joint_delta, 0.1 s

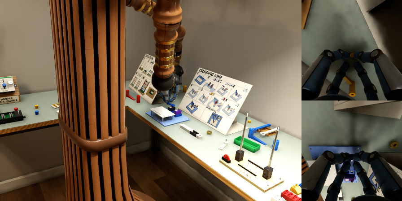R joints -52 21 6 80 -5 -103 95, 498 195 74, 0 -6 -100, 65 -76 5, 17, tips 0 -19 179, 17 0 179, 0 18 179, -18 0 179. L joints -10 70 117 53 91 56 135, 762 438 44, 0 0 -100, -100 -5 0, 24, tips 0 22 179, 22 0 179, 0 -22 179, -22 0 179. Torso joints 528. Base. Camera -525 -964 652, 57 74 -36, 80 -59 4

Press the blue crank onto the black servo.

R500500500501500499500504t500499500i503500500m500502500r498500500 L500500500500500500500501t500500500i500500500m500500500r500500500 B500500500
